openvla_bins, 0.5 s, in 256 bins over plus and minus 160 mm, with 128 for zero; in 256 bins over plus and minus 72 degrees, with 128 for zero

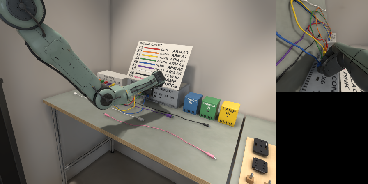R 70 15 1183, 32 46 83, -84 -26 47, 2, tips 21 41 149, 21 71 151, 8 54 76, -14 52 68. Base. Camera 493, 4 -93 -36

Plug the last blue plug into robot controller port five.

134 126 133 128 125 126 0 128 132 125 128 124 125 128 128 128 128 128 128 128 128 128
